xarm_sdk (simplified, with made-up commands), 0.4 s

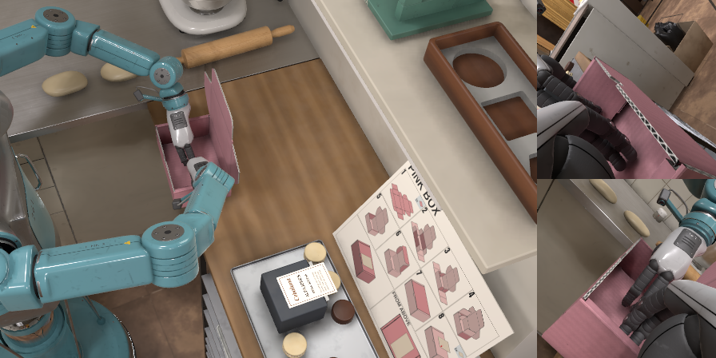R 494 19 954, 5 4 -100, 8 100 4, 33, tips 15 25 124, 21 72 125, 4 74 125. L 502 148 928, 17 -3 -98, 11 99 -1, 36, tips 15 -21 124, 21 -72 125, 4 -72 125. Base. Camera 242 -851 2353, 25 50 -83, 93 -37 6
right.set_servo_cartesian([494.3, 18.5, 954.2, 177.5, 2.6, 175.4])
right.set_gripper_position(294)
right.move_thumb(15.3, 24.7, 123.7)
right.move_index(21.3, 72.5, 125.2)
right.move_middle(4.0, 73.5, 125.0)
left.set_servo_cartesian([502.1, 148.4, 928.4, -179.3, 10.2, 173.9])
left.set_gripper_position(322)
left.move_thumb(15.0, -20.9, 124.1)
left.move_index(21.3, -72.2, 125.0)
left.move_middle(4.1, -72.5, 125.1)
base.move(0.0, 0.0, 0.0)

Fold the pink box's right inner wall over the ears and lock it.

right.set_servo_cartesian([495.8, 13.3, 943.6, 179.8, 1.3, 175.5])
right.set_gripper_position(218)
right.move_thumb(15.4, 29.5, 123.2)
right.move_index(21.3, 67.2, 124.8)
right.move_middle(4.1, 69.3, 124.5)
left.set_servo_cartesian([501.6, 149.2, 922.1, -180.0, 9.9, 173.7])
left.set_gripper_position(343)
left.move_thumb(14.9, -21.1, 124.0)
left.move_index(22.3, -77.1, 127.0)
left.move_middle(4.1, -72.6, 125.0)
base.move(-0.1, 0.0, 0.0)
